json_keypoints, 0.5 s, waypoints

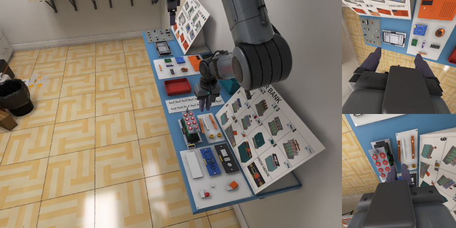R 120 -241 961, 1 0 -100, 94 -35 0, 17. L 325 329 1114, 20 30 -93, -41 -84 -35, 94. Base. Camera -364 -709 1622, 37 57 -73, 83 -55 0
{"right": {"points": [119.7, -241.0, 1081.0, 103.0, -234.2, 960.9, 137.8, -247.2, 961.1]}, "left": {"points": [300.3, 293.4, 1226.0, 301.2, 280.9, 1093.7, 347.9, 376.8, 1134.1]}, "base": [0.0, 0.0, 0.000]}

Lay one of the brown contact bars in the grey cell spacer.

{"right": {"points": [181.0, -250.0, 1010.5, 164.8, -243.3, 890.4, 198.1, -256.2, 890.5]}, "left": {"points": [300.4, 293.7, 1226.1, 301.2, 281.3, 1093.8, 347.9, 377.1, 1134.2]}}
